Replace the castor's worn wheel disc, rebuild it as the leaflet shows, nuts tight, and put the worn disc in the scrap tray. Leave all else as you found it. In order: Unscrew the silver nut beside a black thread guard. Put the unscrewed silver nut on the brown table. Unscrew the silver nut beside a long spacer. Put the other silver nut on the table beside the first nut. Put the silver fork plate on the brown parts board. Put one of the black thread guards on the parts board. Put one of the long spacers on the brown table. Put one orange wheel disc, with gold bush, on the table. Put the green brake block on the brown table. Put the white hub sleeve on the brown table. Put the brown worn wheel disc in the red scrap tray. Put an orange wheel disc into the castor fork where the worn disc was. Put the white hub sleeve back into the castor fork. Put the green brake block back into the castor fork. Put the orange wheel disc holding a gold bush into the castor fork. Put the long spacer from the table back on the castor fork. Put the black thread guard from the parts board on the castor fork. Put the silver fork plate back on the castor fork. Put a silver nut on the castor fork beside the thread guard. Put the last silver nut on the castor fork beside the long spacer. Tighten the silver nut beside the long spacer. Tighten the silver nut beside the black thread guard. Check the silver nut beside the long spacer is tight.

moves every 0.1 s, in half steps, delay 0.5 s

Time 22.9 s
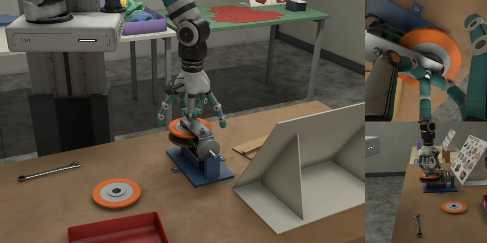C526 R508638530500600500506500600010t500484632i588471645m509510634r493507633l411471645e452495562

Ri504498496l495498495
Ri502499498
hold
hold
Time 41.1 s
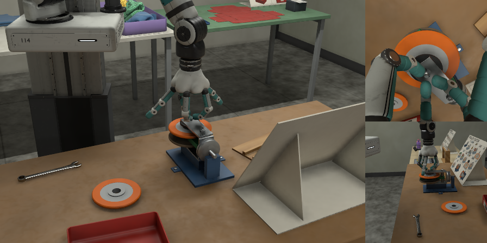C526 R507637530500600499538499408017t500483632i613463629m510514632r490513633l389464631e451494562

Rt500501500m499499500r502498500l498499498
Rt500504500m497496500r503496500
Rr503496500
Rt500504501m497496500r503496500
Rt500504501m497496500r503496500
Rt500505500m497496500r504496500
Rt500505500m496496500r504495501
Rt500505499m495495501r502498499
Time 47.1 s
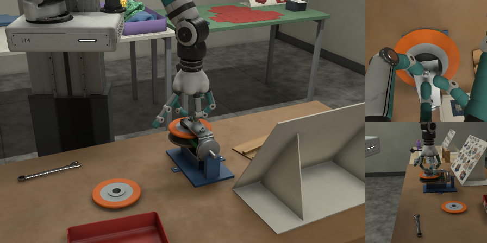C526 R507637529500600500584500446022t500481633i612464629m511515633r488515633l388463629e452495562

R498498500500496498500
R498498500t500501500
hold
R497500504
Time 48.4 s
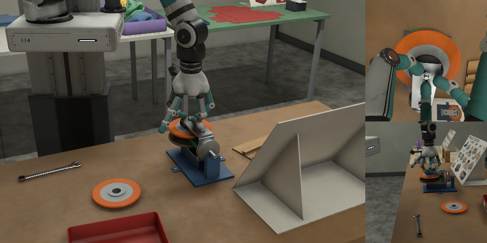C526 R507638529500600500592500462021t500481633i612464629m511515633r488515633l388463629e452495561

R498498502
hold
hold
hold
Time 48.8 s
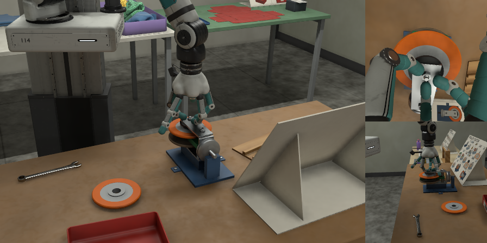C526 R507639529500600500592500462021t500482633i612464629m511515633r488515633l388463629e452496561

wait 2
Rt500502500m499499500r501498500
Rt500505500m497496500r503496500
Rt500505500r503496500
Rt500505500m497496500r503496500
Rt500500499m497496500r503496500
Rt500499500m500500499r502498500
Rt500503498m499498498r501498498
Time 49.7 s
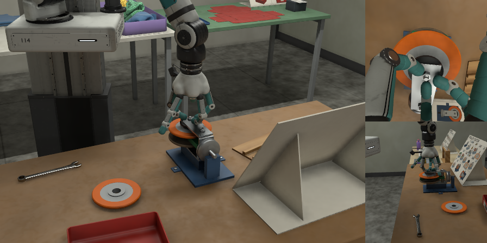C526 R507639529500600500592500462019t500483633i612464629m511515633r490514633l388463629e452496561

Rt500506497i495501504m498497497r502497497l503501502
Rt500506496i494502505m497497497r502497496l506502506
Rt500504497i494502505r502498497l506502505
Ri494502505l506502505
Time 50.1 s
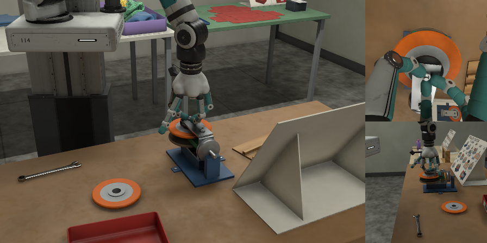C526 R507639529501600500592500462011t500485633i612464629m508511633r493510633l388463629e452496561

Ri494502505m498497498l506502505
Ri494502504l506502505
Rt500504497i494502504l506502504
Ri494502504l503501502
Ri493502504r502497498l502501501
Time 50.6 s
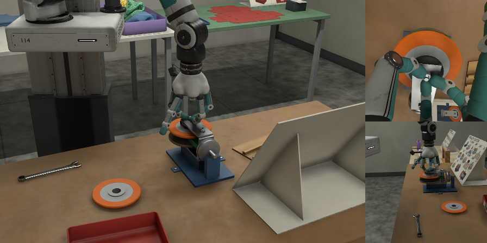C526 R507639529500600500592500462009t500487632i606465634m508511632r493510632l393465635e452496561

Ri493502504l503501502
Rt500505497l504501502
Ri496502502
Rl503501501
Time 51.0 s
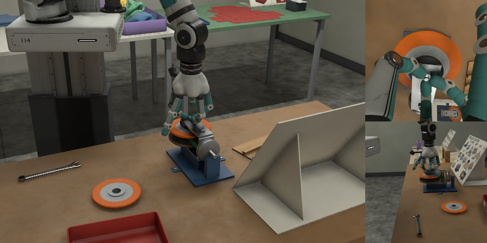C526 R507639529500600500592500462009t500487632i599468640m508511632r493510632l401468640e452496561

Ri498501501l503501502
Rl504502502
hold
Ri499500500m497496497r503497497
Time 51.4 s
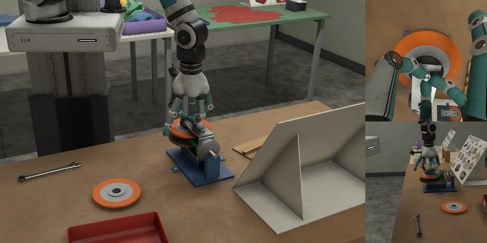C526 R507639529500600500592500462009t500487632i591471644m508511632r493510632l405469643e452496561

R498498502l502500501
hold
Rl501500500
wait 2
R498498502500492500500
R498498502500480500500
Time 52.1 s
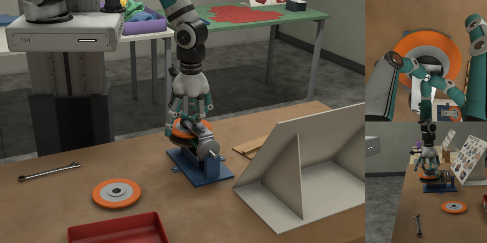C526 R507639529501600500592500462009t500487632i589471645m507511632r493510632l411471645e452496561

R498498502500472500500
R498498502500470500500
R498498502498470500500
R498498502498470500500
R498498502500468500500
R498498502500468500500
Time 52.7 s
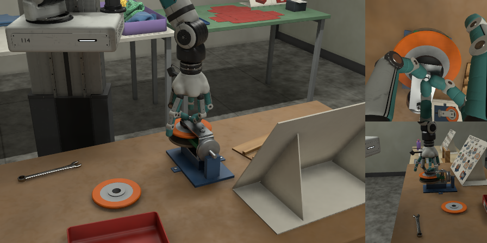C526 R507639529500600500596500471009t500487632i589471645m507511632r493510632l411471645e452496561

R498498502500470500500
R498498502500470500500
R498498502500470500500
R498498502500468500500
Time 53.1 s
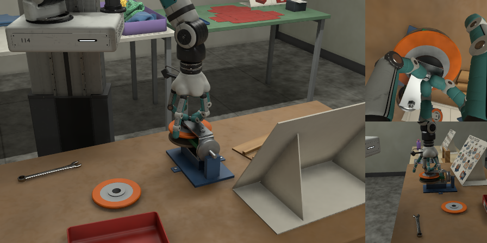C526 R507639529500600500600500493009t500487632i589471645m507511632r493510632l411471645e452496561

R498498502500468500500
R498498502500470500500
R498498502500470500500
R498498502500470500500
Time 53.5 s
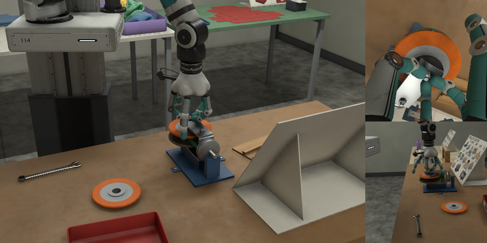C526 R507639529500600500599500517009t500488632i589471645m507511632r493510632l411471645e452496561

R498498502500470500500
R498500502500468500500
R498500502498474500500
R500498502500512500500m498494496r504495496
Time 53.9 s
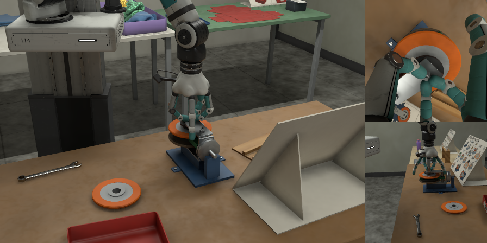C526 R507639530500600500592500539009t500488632i589471645m507511632r493510632l411471645e452496561

hold
hold
hold
hold
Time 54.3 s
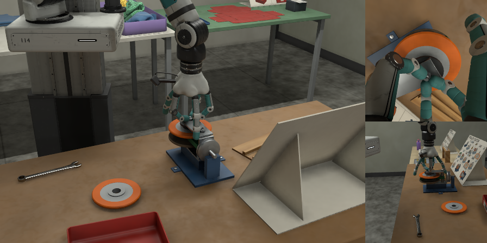C526 R507638529500600500582500557010t500489631i589471645m507512633r492511633l414460644e452496561

R498498502500500500500t500502499m499497498r502497498l500502500
Rt500499500m500499500r500499500l500501500
Rm500501500r500501500l500499500
Rt500499500m501501500r499501500l500500501
Rt500499500m501502500r499502500l500501500
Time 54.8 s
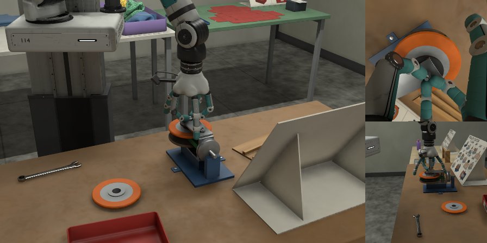C526 R507638529500600501587500550009t500489632i589471645m508511632r493511632l412467645e452496561

Rt500498500
Rt500497500m501502500r499502500
Rt500498500m501501500
Rr499501500
hold
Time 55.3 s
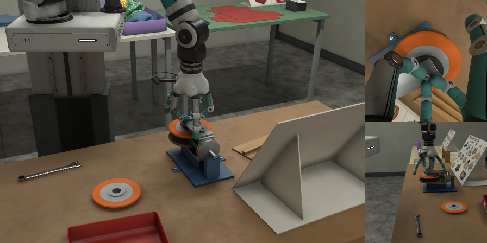C526 R507638529499600501587500550012t500487632i589471645m508512633r492511632l412466645e452496561

hold
hold
Rl500502501
hold
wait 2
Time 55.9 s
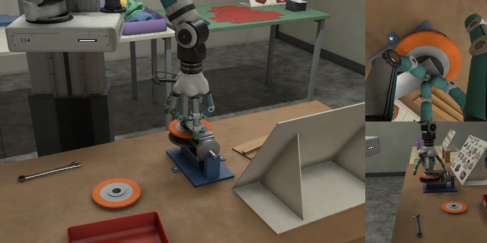C526 R507638529499600501587500550016t500485632i589471645m509514633r491513632l412467645e452496561

hold
R498498502500514500500
R498498502500538500500
R498498502500556500500t500499500i506498497l494499497
R498498502500562500500i513496493l486497492
R498498502500562500500i513496492l486498492
R498498502500562500500t500499501i513496491l487498491
R498498502500562500500i511496492l489498492
R498498502500562500500l491498493
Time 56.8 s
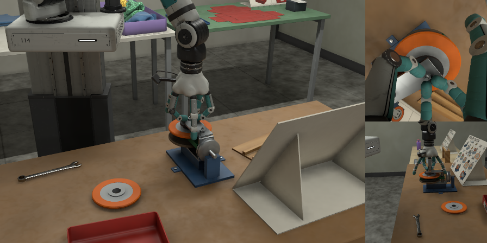C526 R507638530499600501594500533016t500485632i589471645m509514633r491513632l411468645e452496561

R498498502500562500500i506498495
R498498502500548500500l497499497
hold
hold
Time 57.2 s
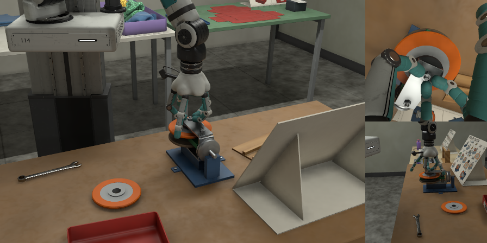C526 R507638530500600501599500487017t500483632i604466636m509514633r491513632l395465636e452496561

R498498502498500500500
hold
hold
hold
